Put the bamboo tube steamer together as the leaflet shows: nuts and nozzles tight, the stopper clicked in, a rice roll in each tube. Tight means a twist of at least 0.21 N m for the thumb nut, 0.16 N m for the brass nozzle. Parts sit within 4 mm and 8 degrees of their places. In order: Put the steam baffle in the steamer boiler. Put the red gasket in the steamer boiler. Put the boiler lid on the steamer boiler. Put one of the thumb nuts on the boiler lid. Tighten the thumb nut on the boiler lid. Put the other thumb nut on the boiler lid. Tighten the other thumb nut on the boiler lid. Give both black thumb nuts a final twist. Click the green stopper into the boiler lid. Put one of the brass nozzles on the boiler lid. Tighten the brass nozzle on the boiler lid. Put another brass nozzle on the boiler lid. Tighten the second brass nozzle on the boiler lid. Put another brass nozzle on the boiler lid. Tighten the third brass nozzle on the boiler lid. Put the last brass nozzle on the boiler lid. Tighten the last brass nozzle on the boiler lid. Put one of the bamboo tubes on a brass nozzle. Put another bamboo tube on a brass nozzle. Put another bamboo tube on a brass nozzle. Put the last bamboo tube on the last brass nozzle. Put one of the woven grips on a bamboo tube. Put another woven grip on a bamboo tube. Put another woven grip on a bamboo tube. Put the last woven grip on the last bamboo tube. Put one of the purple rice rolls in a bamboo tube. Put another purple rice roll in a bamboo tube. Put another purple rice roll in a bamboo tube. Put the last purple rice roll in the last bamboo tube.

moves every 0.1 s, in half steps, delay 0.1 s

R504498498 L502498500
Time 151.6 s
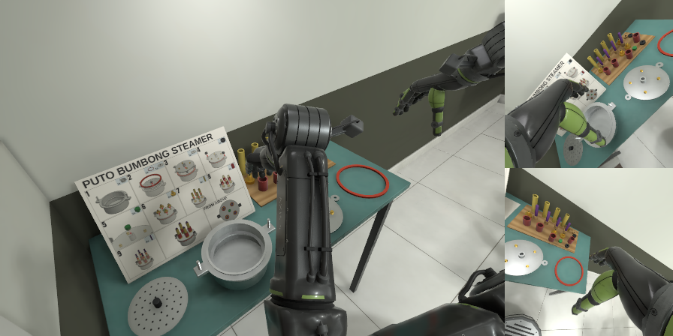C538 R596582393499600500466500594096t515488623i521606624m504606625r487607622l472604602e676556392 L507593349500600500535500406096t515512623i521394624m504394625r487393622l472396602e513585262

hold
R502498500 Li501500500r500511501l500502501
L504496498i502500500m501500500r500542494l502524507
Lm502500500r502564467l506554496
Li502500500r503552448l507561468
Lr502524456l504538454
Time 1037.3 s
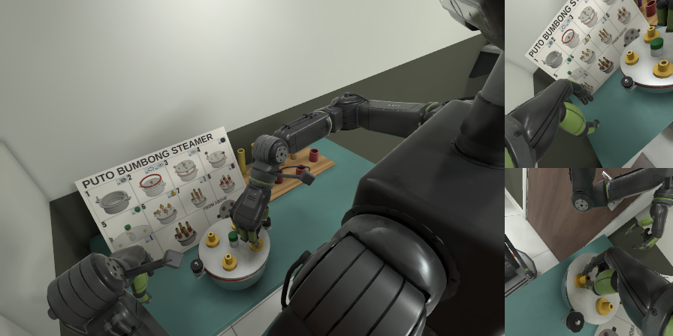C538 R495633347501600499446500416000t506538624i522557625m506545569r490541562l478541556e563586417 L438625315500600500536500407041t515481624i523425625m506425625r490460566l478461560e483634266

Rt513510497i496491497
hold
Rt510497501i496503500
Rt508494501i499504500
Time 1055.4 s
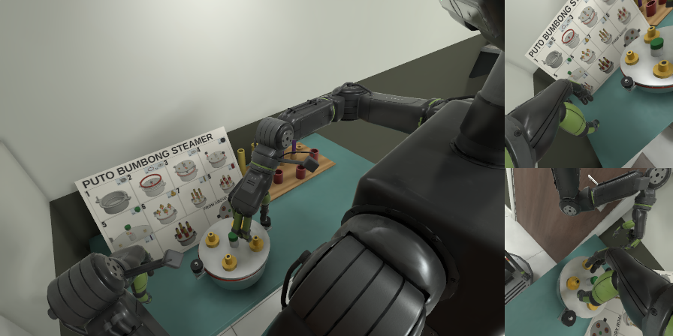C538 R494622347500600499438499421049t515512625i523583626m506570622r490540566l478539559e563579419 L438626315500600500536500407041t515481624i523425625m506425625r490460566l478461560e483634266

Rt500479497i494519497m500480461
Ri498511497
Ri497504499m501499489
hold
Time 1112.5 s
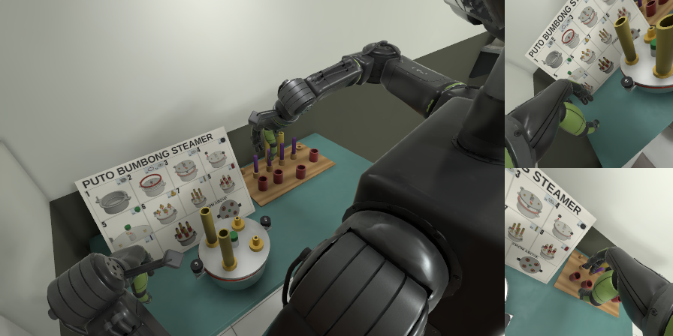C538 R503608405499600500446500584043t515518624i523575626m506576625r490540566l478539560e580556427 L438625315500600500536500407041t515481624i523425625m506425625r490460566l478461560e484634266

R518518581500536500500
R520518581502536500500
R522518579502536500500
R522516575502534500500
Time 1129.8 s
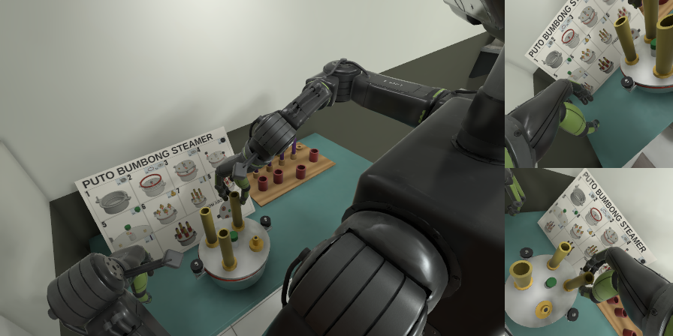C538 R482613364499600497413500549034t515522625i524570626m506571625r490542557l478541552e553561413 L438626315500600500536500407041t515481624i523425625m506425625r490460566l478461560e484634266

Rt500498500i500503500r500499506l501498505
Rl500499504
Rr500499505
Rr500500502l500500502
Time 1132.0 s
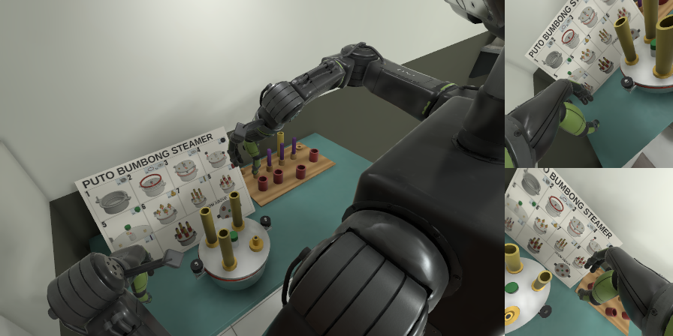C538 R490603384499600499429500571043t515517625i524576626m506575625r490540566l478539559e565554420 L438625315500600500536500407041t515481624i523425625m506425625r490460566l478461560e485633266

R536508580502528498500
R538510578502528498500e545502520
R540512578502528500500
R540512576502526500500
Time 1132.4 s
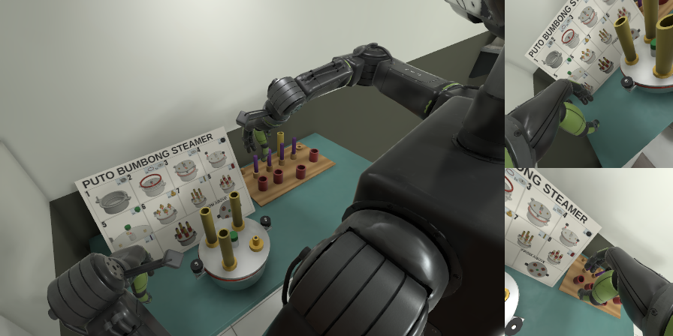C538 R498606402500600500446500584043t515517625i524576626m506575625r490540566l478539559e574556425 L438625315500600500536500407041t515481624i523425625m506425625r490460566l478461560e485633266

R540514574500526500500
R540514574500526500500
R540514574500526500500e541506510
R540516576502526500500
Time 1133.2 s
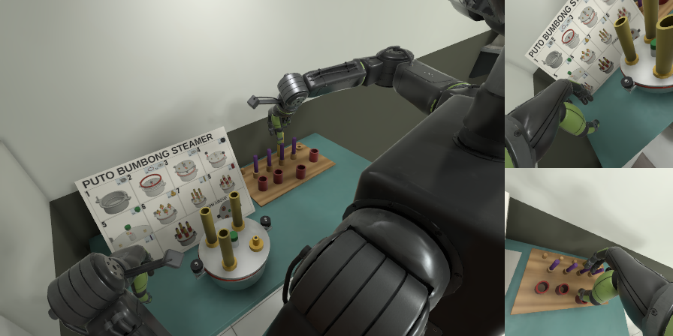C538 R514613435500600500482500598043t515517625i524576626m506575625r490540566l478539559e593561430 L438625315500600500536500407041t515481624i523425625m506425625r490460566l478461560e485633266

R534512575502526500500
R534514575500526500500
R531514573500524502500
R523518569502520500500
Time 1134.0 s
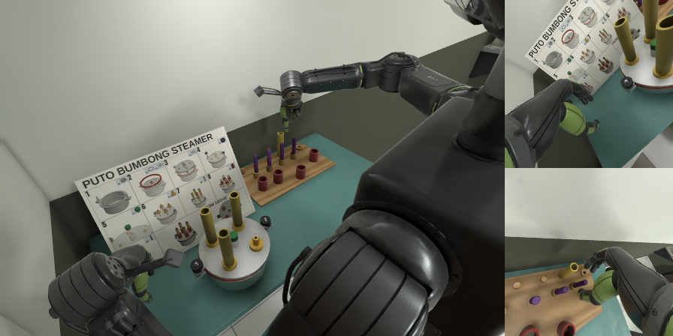C538 R524621465500600500513500599043t515517625i524576626m506575625r490540566l478539559e597565431 L438625315500600500536500407041t515481624i523425625m506425625r490460566l478461560e484634266

R486516533
R489516523
R495512514
R496512508
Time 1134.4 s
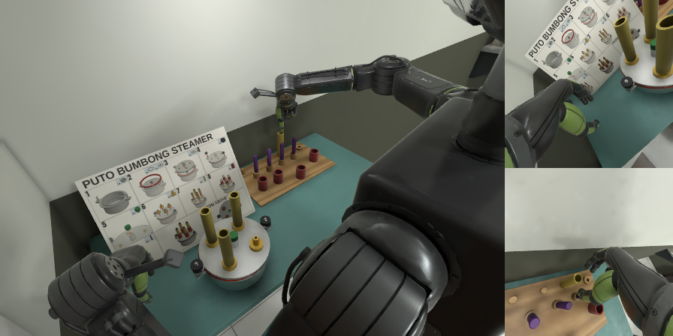C538 R520625472500600501513499599043t515517625i524576626m506575625r490540566l478539559e592566430 L438625315500600500536500407041t515481624i523425625m506425625r490460566l478461560e484634266

R498514504
R500510502
R502506502
R502502500
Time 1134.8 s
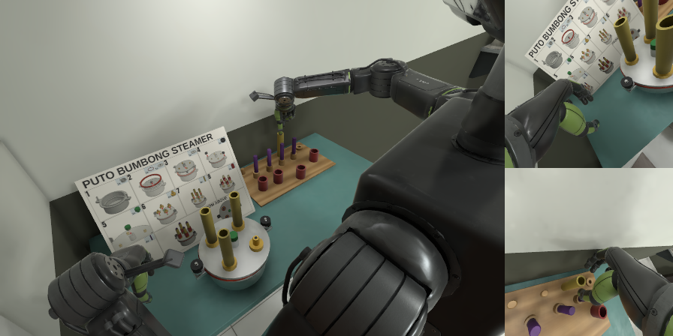C538 R520628474500600501513499599043t515517625i524576626m506575625r490540566l478539559e591568430 L438625315500600500536500407041t515481624i523425625m506425625r490460566l478461560e484634266

hold
hold
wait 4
R500502498
R500508496
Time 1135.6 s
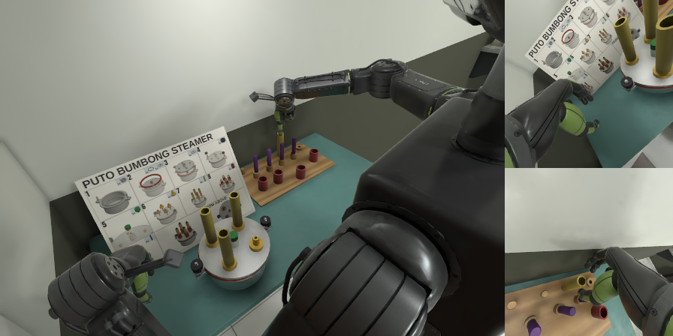C538 R520629474500600501513499599043t515517625i524576626m506575625r490540566l478539559e591568430 L438625315500600500536500407041t515481624i523425625m506425625r490460566l478461560e484634266

R500516496
R502520496
R504522498
R502520500
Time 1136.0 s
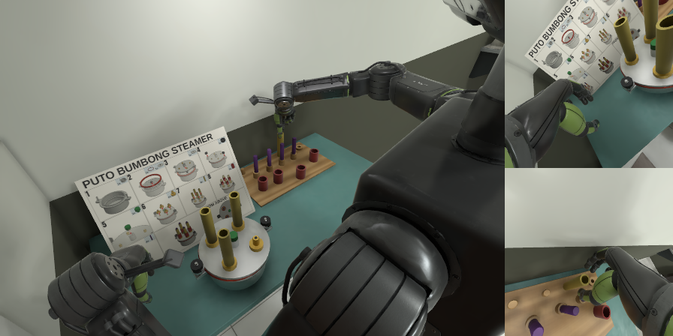C538 R519632473500600501513499599043t515517625i524576626m506575625r490540566l478539559e590570430 L438625315500600500536500407041t515481624i523425625m506425625r490460566l478461560e484634266

R500516500
R500510498
R500504498
hold
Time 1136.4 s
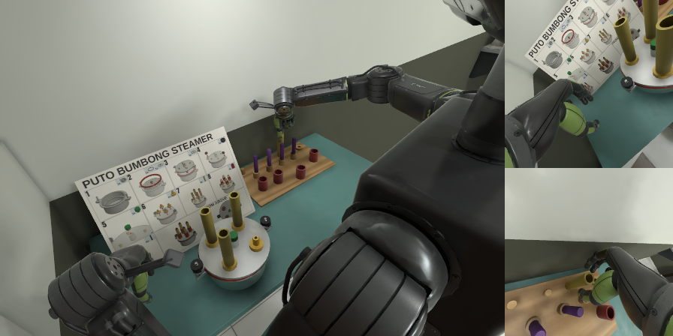C538 R519636473500600501513499599043t515517625i524576626m506575625r490540566l478539559e590572429 L438625315500600500536500407041t515481624i523425625m506425625r490460566l478461560e484634266

hold
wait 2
Rt500512500i500487500m500489501
hold
Rt500512500i500487500m500488500
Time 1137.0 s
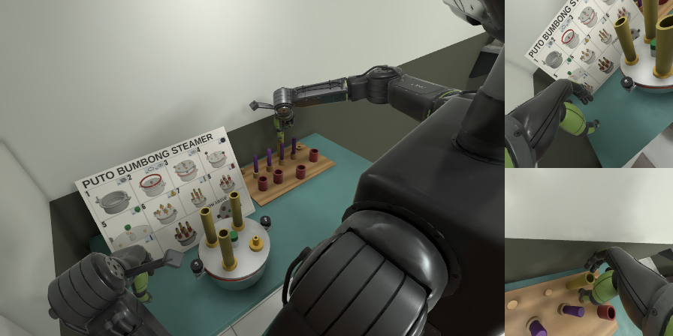C538 R519636473500600501513499599039t515519625i524574626m506573625r490540566l478539559e590572429 L438625315500600500536500407041t515481624i523425625m506425625r490460566l478461560e484634266

Rt500504500
Rt500500499i499498499m500499499
Rt501505498i499498499m500498499r500500499
Rt501511497i499497498m500497498r500500497l501500497
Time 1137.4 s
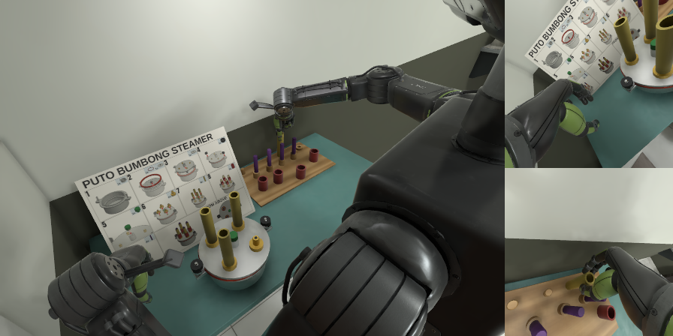C538 R519636473500600501513499599021t515527625i524562626m506564626r490540566l478539559e590572429 L438625315500600500536500407041t515481624i523425625m506425625r490460566l478461560e484634266

Rt501512497i499495499m500495498
Rr500500497
Rr500500497l501500498
Ri499494498l500500498
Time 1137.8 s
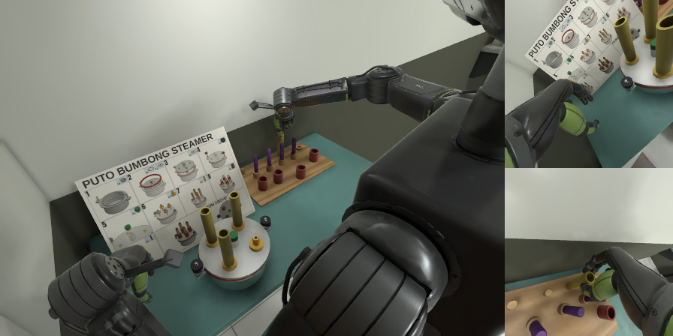C538 R519636473500600501513499599019t515529624i524563626m506564625r490540563l479539556e590572429 L438625315500600500536500407041t515481624i523425625m506425625r490460566l478461560e484634266

Rr500500497l500500498
Rl500500498
Rt500508498i499496499r500501497l500501498
Rt500507498m500496499l500501498
R502494498r500501498
R504490498i500496499r500501498l500501499
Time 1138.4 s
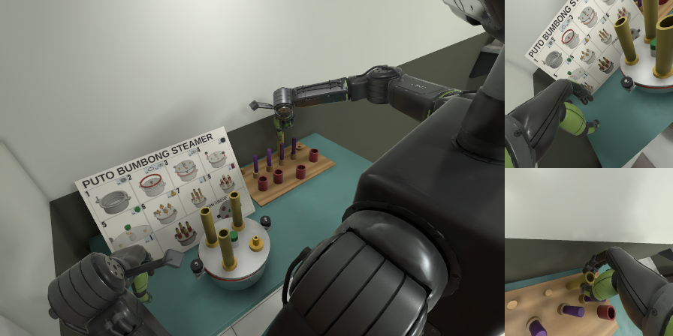C538 R519636473500600501513499599019t515529624i523562625m506564625r490541558l479540553e590572429 L438625315500600500536500407041t515481624i523425625m506425625r490460566l478461560e484634266

R504484498m500497499
R502480498
R502476498e500484500
R502474498
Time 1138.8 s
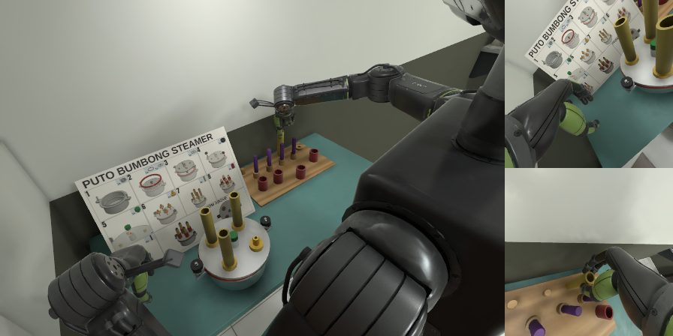C538 R519633473500600501513499599019t515529624i524562625m506564625r490542557l478541552e590571430 L438625315500600500536500407041t515481624i523425625m506425625r490460566l478461560e484634266

R502470498
R504472496
R504462498
R504452496
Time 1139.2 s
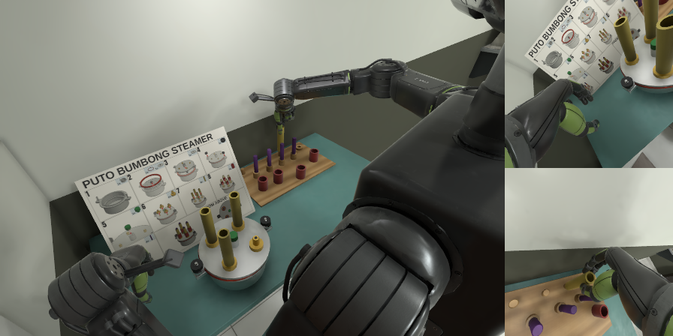C538 R519628473500600501513499599019t515529624i524562625m506564625r490542557l478541552e591568430 L438626315500600500536500407041t515481624i523425625m506425625r490460566l478461560e485633266

R506442496
R508434496
R506432490e504466500
R503430484
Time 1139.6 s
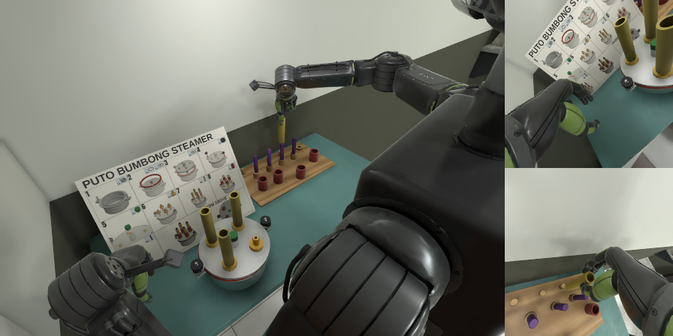C538 R520616472500600501513499599019t515529624i524562625m506564625r490542557l478541552e593563430 L438625315500600500536500407041t515481624i523425625m506425625r490460566l478461560e485633266

R501438470500496500500
R496450452500486500500
R493470436500480500500
R490486424498476500500
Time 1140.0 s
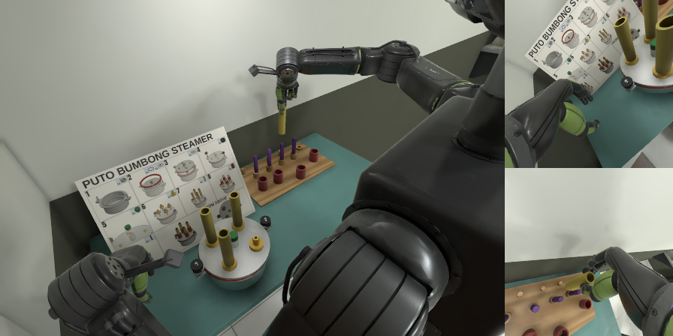C538 R520604466500600501508499600019t515529624i524562625m506564625r490542557l478541552e595557430 L438625315500600500536500407041t515481624i523425625m506425625r490460566l478461560e485633266

R490496418498476500500e508494500
R490500416500476500500
R490498416500476500500t500508498i499495498m500495498r500501499
R488494420498476500500t500510498l500501499
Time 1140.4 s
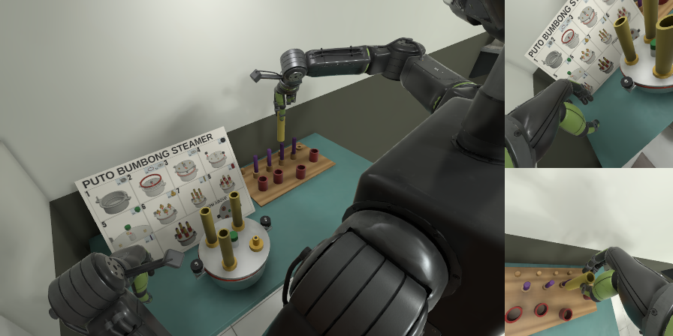C538 R517602449499600501490499600019t515529624i524562625m506564625r490542557l478541552e597556430 L438626315500600500536500407041t515481624i523425625m506425625r490460566l478461560e484634266

R488496422498476500500
R490496420500476500500
R490496420500476500500e486492499
R490498420498476500500
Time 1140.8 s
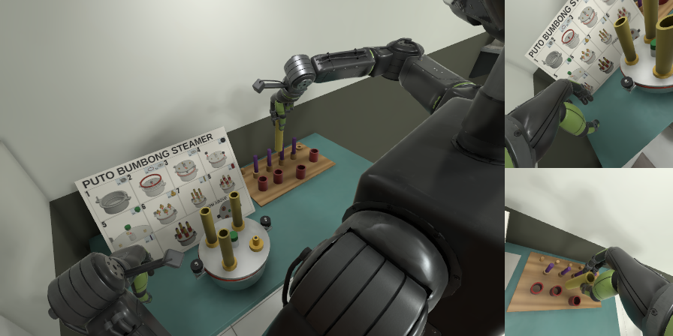C538 R515602432499600501473499596019t515529624i524562625m506564625r490543556l478542551e596556430 L438625315500600500536500407041t515481624i523425625m506425625r490460566l478461560e484634266

R488498420498476500500
R488500420500476500500
R488498418500476500500
R488498418500476500500e464492492
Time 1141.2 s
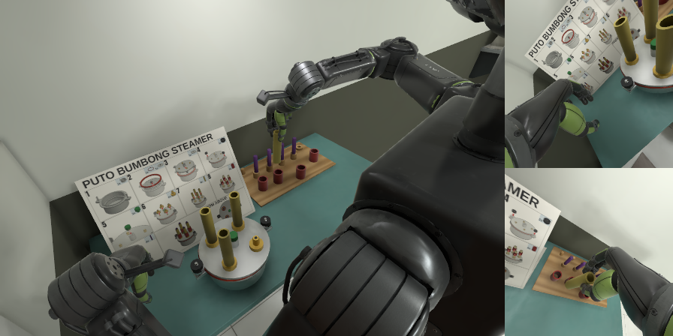C538 R512602415499600501456499590019t515529624i524562625m506564625r490543556l478542551e591555429 L438626315500600500536500407041t515481624i523425625m506425625r490460566l478461560e485633266

R488498418498476500500
R488498418498476500500
R488498418500476500500
R486498421500476500500
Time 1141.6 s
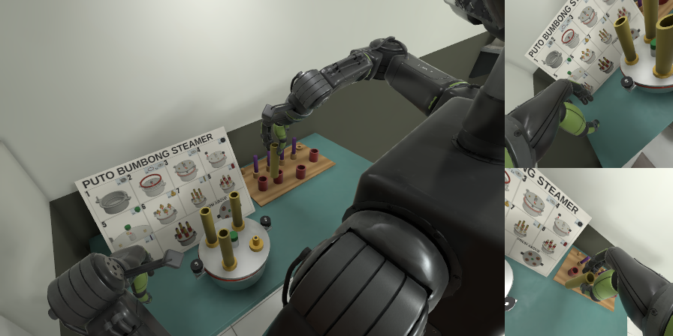C538 R509602397499600500441499580019t515529624i524562625m506564625r490543556l478542551e582554427 L438625315500600500536500407041t515481624i523425625m506425625r490460566l478461560e484634266

R484496423500476500500e449492480
R482496423498478502500
R480496423498478502500
R480498423500478500500
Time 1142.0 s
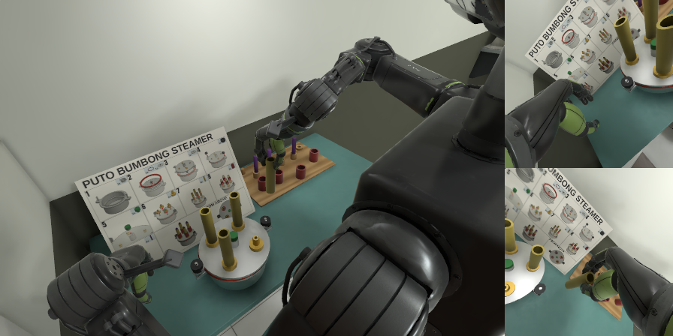C538 R505601380498600500427499569019t515529624i524562625m506564625r490543556l478542551e571552423 L438625315500600500536500407041t515481624i523425625m506425625r490460566l478461560e484633266

R478496423500478500500e444490467
R476496421500478502500
R476496421500478502500
R476498423500476500500
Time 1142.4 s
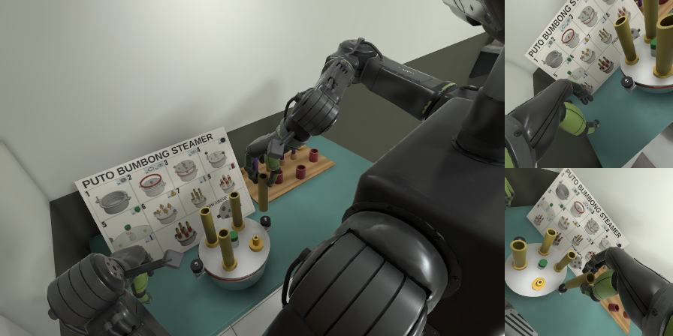C538 R499601363498600500417498556018t515529624i524562625m506564625r490543556l478542551e559551416 L438626315500600500536500407041t515481624i523425625m506425625r490460566l478461560e484634266

R481502435498480500500
R488506453498486502500
R495508470500492502500
R499508482500496500500
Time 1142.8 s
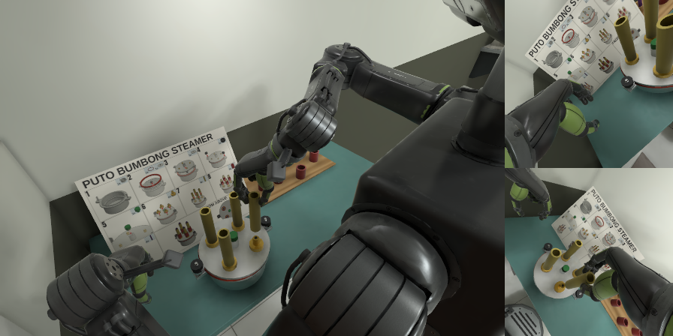C538 R494602349498600500410498543018t515529624i524562625m506564625r490543556l478542551e549552409 L438626315500600500536500407041t515481624i523425625m506425625r490460566l478461560e484634266

R502510490
R504510496
R504508500
R502506500
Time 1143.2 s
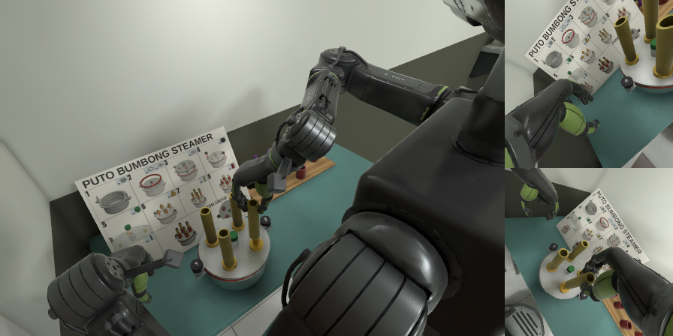C538 R494605347498600500409499542018t515529624i524562625m506564625r490543556l478542551e547553407 L438625315500600500536500407041t515481624i523425625m506425625r490460566l478461560e484634266

R502504500t502510497
hold
hold
hold
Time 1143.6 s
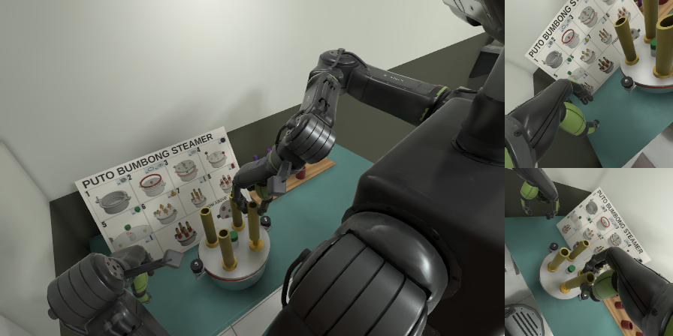C538 R494606347498600500409498542018t515530624i524562625m506564625r490543556l478542551e547554407 L438626315500600500536500407041t515481624i523425625m506425625r490460566l478461560e484634266

hold
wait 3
R504500502
R504504502502500500500
R504504502
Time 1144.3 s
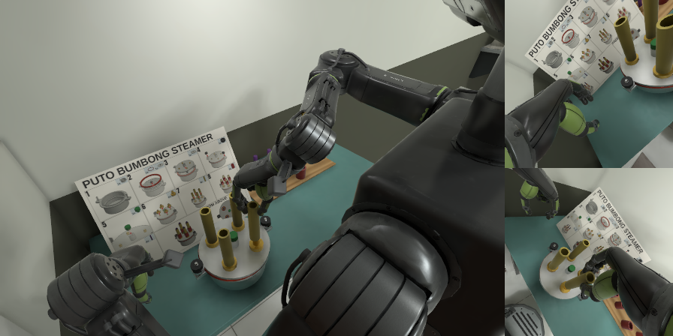C538 R494606347498600500409498542018t516530624i524562625m506564625r490543556l478542551e547554407 L438626315500600500536500407041t515481624i523425625m506425625r490460566l478461560e484634266

R504502500502500500500t500510498m500495498
R504502500
hold
R502500500
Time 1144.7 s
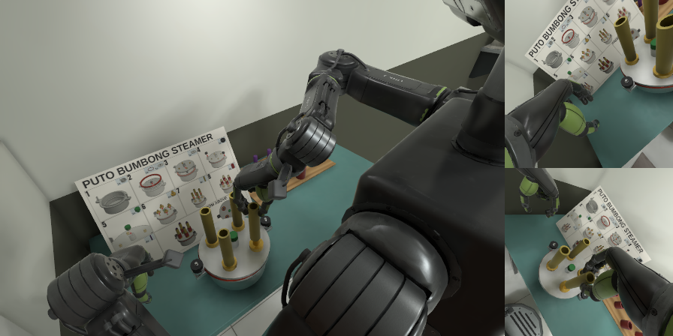C538 R494607347499600501409498542018t515530624i524562625m506564625r490543556l478542551e547554407 L438626315500600500536500407041t515481624i523425625m506425625r490460566l478461560e484634266

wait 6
R504498500
hold
R506498498
hold
R506498498
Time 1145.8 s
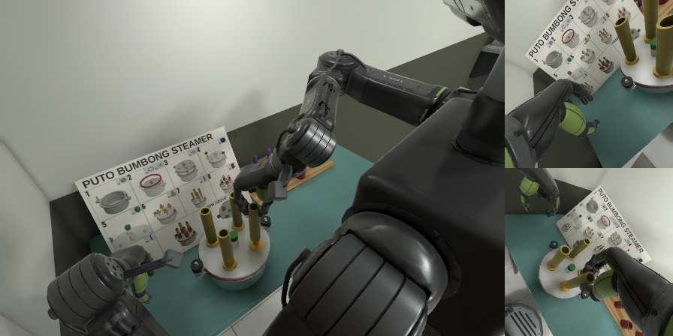C538 R494607347498600501409498542018t515530624i524562625m506564625r490543556l478542551e547554407 L438626315500600500536500407041t515481624i523425625m506425625r490460566l478461560e484634266

R504500500
R504502500
R504502500
R504502500
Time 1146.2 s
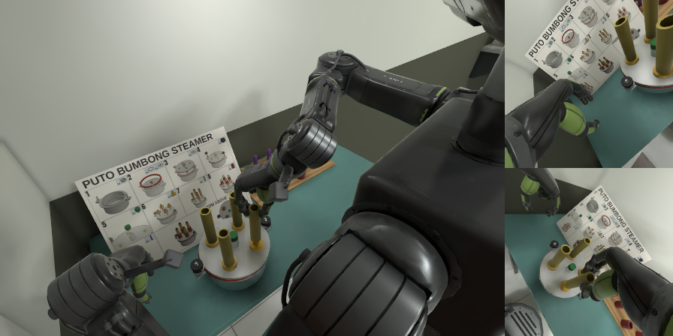C538 R495608347499600501409498542018t515530624i524562625m506564625r490543556l478542551e547555407 L438626315500600500536500407041t515481624i523425625m506425625r490460566l478461560e484634266

R504504500
R504506500
R504506500
R504506500
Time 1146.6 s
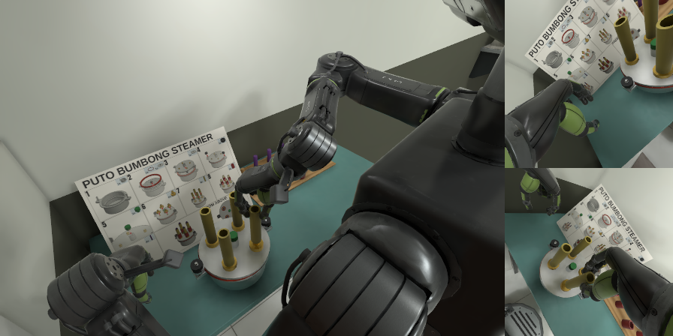C538 R495609347499600501409498542018t515530624i524562625m506564625r490543556l478542551e547555407 L438626315500600500536500407041t515481624i523425625m506425625r490460566l478461560e484634266

R504508498
R504508498e496498494
R502508500
R502506502
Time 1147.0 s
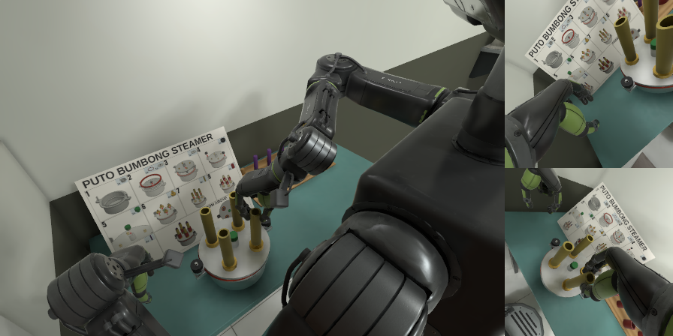C538 R495611346498600501409498542018t515529624i524562625m506563625r490543556l478542551e546556407 L438625315500600500536500407041t515481624i523425625m506425625r490460566l478461560e484634266

R504506502
hold
R502502500t499510497
R502502500
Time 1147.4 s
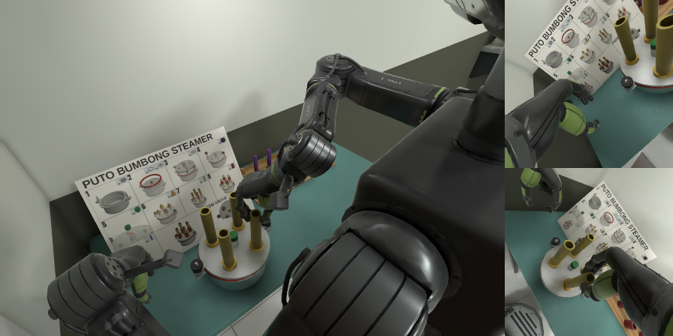C538 R495613347498600501409498542018t515529624i524562625m506563625r490543556l478542551e547556407 L438626315500600500536500407041t515481624i523425625m506425625r490460566l478461560e484634266

R502502500
hold
R504500500
R504500500
R504500500502500500500
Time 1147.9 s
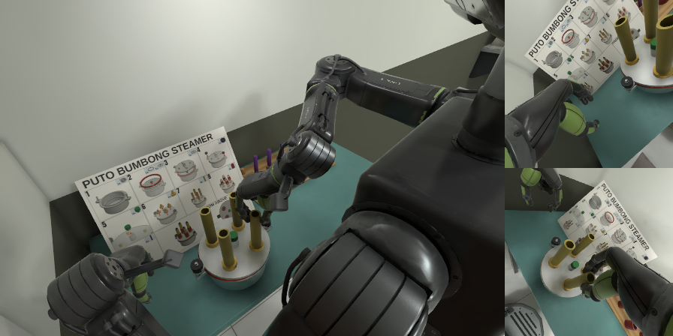C538 R495613347498600501409498542018t514530624i524562625m506564625r490543556l478542551e546557407 L438626315500600500536500407041t515481624i523425625m506425625r490460566l478461560e484633266

hold
Rt501510497i499496499
hold
Rt501505499i500498500m500497500
Rt500500501i500499500m500499500
Rt500498500i500502500m500502500
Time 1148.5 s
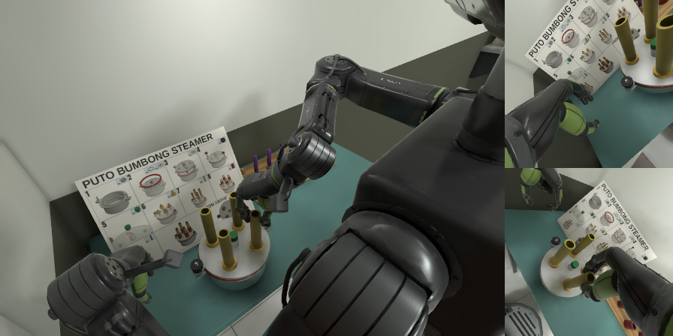C538 R495613347499600502409498542019t514530624i524562625m506564625r490543556l478542551e546557407 L438626315500600500536500407041t515481624i523425625m506425625r490460566l478461560e484633266

Rt500496500i500504500m500504500
Rt500490500i500512500m500511500r500499502l500499501
Rt500489500i500512500m500511500r500497503l501497503
R502498500t501493500m500507500r500498506l500499504
